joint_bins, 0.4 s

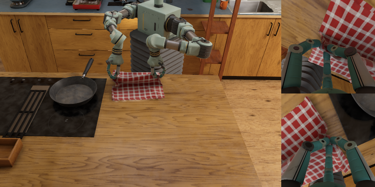R joints 100 -15 -99 53 -116 93 -37, 586 165 85, 26 5 -96, -19 -98 -11, 4, tips 0 -5 147, 9 7 148, -10 9 145. L joints 96 65 -88 121 -126 125 27, 388 339 85, -7 6 -100, 96 26 -5, 15, tips 0 6 145, 24 -14 147, -9 -9 145. Torso joints 367. Camera 1378 1223 980, -55 -57 -62, -72 69 1

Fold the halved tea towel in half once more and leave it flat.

113 128 135 117 126 104 129 14 128 128 128 128 128 128 128 128 128 118 130 124 115 123 115 120 0 128 128 128 128 128 128 128 128 128 128
